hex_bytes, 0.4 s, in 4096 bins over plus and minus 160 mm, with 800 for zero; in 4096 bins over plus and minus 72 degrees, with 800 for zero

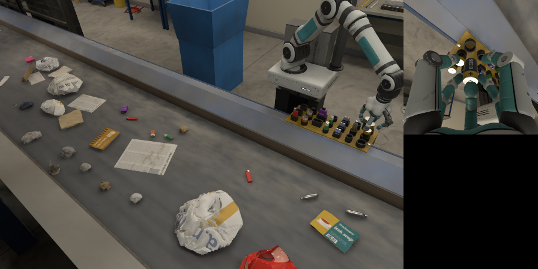R 683 890 1024, 2 97 24, -59 -19 78, 44, tips 0 -47 147, 45 -15 147, 14 18 150, 13 -17 93, -21 -9 150. Base. Camera 1189, -6 66 75, 100 8 0

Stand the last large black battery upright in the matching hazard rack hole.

84E74AA3D7E37E07FFD09800800800800800800800800800800800800800800800800800800
